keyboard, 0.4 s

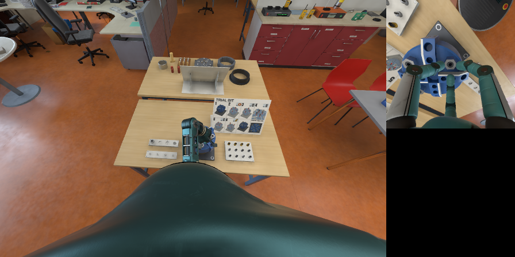R 54 741 351, 0 100 1, -98 0 -19, 27, tips 0 -23 152, 19 11 152, -18 11 152. Camera 964, 0 85 53, 100 0 0

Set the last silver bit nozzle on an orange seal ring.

> a38 r8 w11 q15 z4 thumb 0 -1 0 index 2 1 0
